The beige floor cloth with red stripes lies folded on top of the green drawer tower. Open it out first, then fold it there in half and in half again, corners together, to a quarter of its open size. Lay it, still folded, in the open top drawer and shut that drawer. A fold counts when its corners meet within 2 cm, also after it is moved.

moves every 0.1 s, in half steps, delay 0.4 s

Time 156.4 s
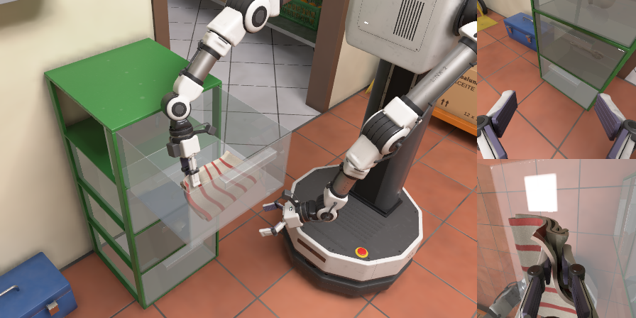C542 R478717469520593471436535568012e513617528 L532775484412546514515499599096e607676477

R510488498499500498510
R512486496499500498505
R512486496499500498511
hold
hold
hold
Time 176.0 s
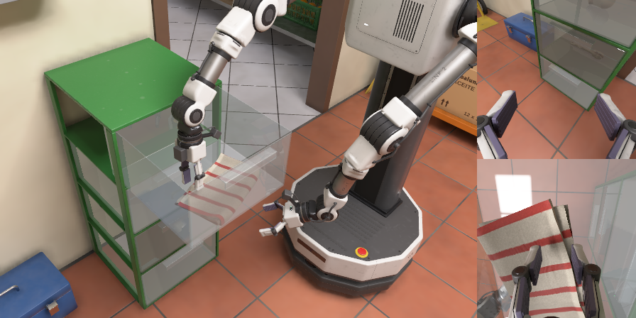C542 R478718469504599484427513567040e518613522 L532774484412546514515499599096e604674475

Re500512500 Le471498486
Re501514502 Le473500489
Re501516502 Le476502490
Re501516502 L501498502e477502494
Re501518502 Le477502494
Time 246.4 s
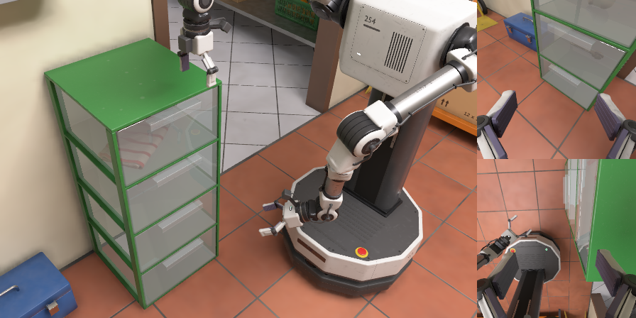C542 R481653501500600500431500573096e533563549 L532774484412546514515499599096e588672469

done
